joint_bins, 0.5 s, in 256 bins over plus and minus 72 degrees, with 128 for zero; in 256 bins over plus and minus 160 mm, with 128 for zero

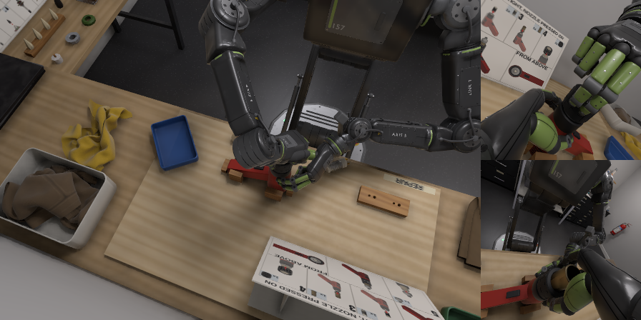R joints 107 13 -119 56 -27 93 68, 494 -68 206, 0 1 -100, -83 55 0, 54, tips 15 10 125, 24 79 125, 6 79 126, -10 40 66, -22 39 60. L joints 41 29 -69 113 -7 -44 136, 491 -69 129, 25 -90 -34, -96 -27 0, 53, tips 15 -16 124, 24 -83 125, 6 -84 125, -10 -43 56, -22 -42 51. Torso joints 406. Camera 857 -14 962, -38 -19 -91, -36 93 -4

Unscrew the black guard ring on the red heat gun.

128 128 128 128 128 128 128 88 129 150 123 127 115 126 128 114 124 128 128 126 129 128 126 128 128 128 128 128 128 128 100 128 128 128 128 128 128 128 128 128 128 128 128 128 128 128 128
